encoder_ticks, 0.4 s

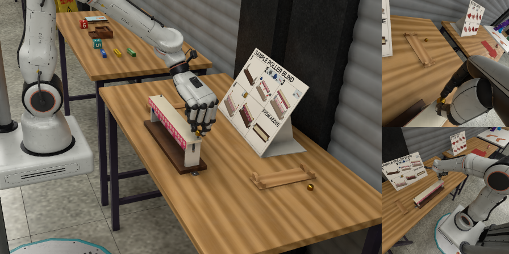R joints 10 -1 127 -60 49 74, 515 -176 155, -2 0 -100, 43 -90 -1, 5, tips 22 47 176, 22 83 178, 9 64 89, -14 60 80, -31 60 73. Torso joints 504. Base. Camera -97 -1379 879, 38 79 -47, 91 -41 5
2160,2039,3492,1366,2605,2892,5,22,47,176,22,83,178,9,64,89,-14,60,80,-31,60,73,504,0,0,2048

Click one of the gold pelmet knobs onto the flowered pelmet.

2158,2053,3503,1350,2586,2927,0,22,55,174,23,76,176,9,64,89,-14,61,80,-31,60,72,504,0,0,2048
